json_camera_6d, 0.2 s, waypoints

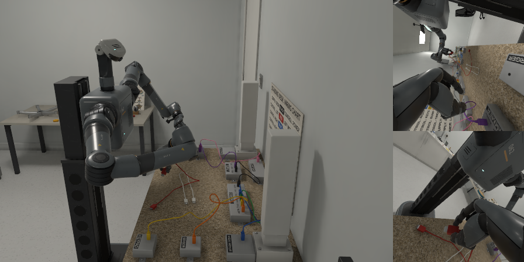R -138 162 1363, 2 86 51, -76 -32 56, 7, tips 17 29 124, 25 60 125, 6 45 64, -14 43 56. L -67 22 1915, 60 79 -11, 25 -5 97, 10, tips 17 -28 124, 25 -65 125, 6 -44 75, -13 -40 66. Base. Camera 808, 0 -94 -34
{"right": {"position": [-0.138, 0.162, 1.363], "rotation": [-0.645, 0.404, -0.649, -0.764, -0.315, 0.563], "gripper": 0.007, "thumb": [0.017, 0.029, 0.124], "index": [0.025, 0.060, 0.125], "middle": [0.006, 0.045, 0.064], "ring": [-0.014, 0.043, 0.056]}, "left": {"position": [-0.067, 0.022, 1.915], "rotation": [-0.763, 0.604, 0.228, 0.247, -0.052, 0.968], "gripper": 0.010, "thumb": [0.017, -0.028, 0.124], "index": [0.025, -0.065, 0.125], "middle": [0.006, -0.044, 0.075], "ring": [-0.013, -0.040, 0.066]}, "base": [0.000, 0.000, 0.000]}

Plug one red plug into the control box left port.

{"right": {"position": [-0.136, 0.149, 1.358], "rotation": [-0.580, 0.545, -0.606, -0.807, -0.280, 0.520], "gripper": 0.000, "thumb": [0.020, 0.039, 0.121], "index": [0.024, 0.049, 0.122], "middle": [0.006, 0.045, 0.064], "ring": [-0.013, 0.042, 0.056]}, "left": {"position": [-0.071, 0.018, 1.886], "rotation": [-0.793, 0.578, 0.191, 0.169, -0.093, 0.981], "gripper": 0.010, "thumb": [0.017, -0.029, 0.123], "index": [0.025, -0.065, 0.125], "middle": [0.006, -0.044, 0.074], "ring": [-0.013, -0.040, 0.066]}, "base": [0.000, 0.000, 0.000]}
